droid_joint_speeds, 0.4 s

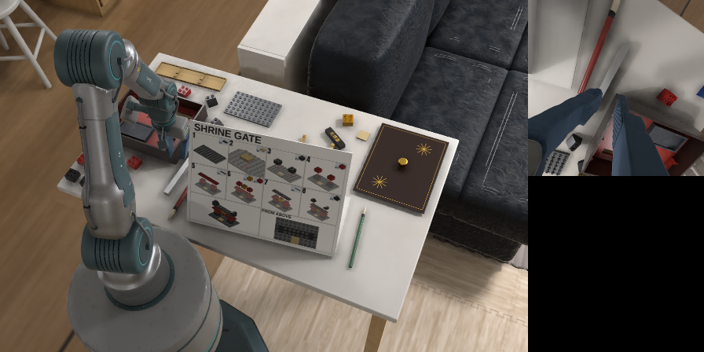R joints 4 23 131 10 26 -1, 424 -1 85, 2 7 -100, 20 98 7, 23. Torso joints 113. Base. Camera -528 -422 1376, 56 10 -82, 7 -100 -7

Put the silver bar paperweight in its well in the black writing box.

[0.04, -0.04, 0.08, 0.00, -0.08, 0.39, 0.74, 0.000, 0.000, 0.000, 0.000]
